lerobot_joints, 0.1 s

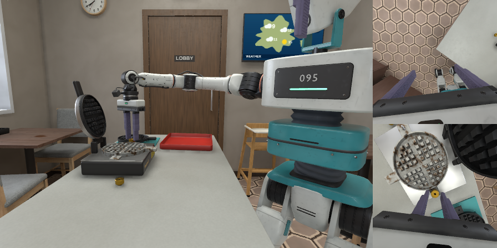R joints 115 82 -114 73 -87 92 157, 403 -611 90, -1 0 -100, 24 -97 0, 38. L joints 130 22 -95 62 -60 115 -134, 475 157 387, 0 0 -100, 0 -100 0, 128. Torso joints 334. Base. Camera 829 217 290, -67 -73 -15, -74 67 1
{"right_j1.pos": 115.3, "right_j2.pos": 81.5, "right_j3.pos": -114.3, "right_j4.pos": 73.3, "right_j5.pos": -86.7, "right_j6.pos": 92.1, "right_j7.pos": 157.2, "right_grip.pos": 30, "left_j1.pos": 130.3, "left_j2.pos": 21.6, "left_j3.pos": -95.2, "left_j4.pos": 62.3, "left_j5.pos": -59.9, "left_j6.pos": 115.3, "left_j7.pos": -134.1, "left_grip.pos": 100, "t1.pos": 333.9, "forward.pos": 0.0, "left.pos": 0.0, "turn_left.pos": 0.0}

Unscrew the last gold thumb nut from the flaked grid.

{"right_j1.pos": 114.8, "right_j2.pos": 81.8, "right_j3.pos": -114.3, "right_j4.pos": 73.4, "right_j5.pos": -86.4, "right_j6.pos": 91.3, "right_j7.pos": 159.0, "right_grip.pos": 30, "left_j1.pos": 130.3, "left_j2.pos": 21.6, "left_j3.pos": -95.2, "left_j4.pos": 62.3, "left_j5.pos": -59.9, "left_j6.pos": 115.3, "left_j7.pos": -134.1, "left_grip.pos": 100, "t1.pos": 333.9, "forward.pos": 0.0, "left.pos": 0.0, "turn_left.pos": 0.0}
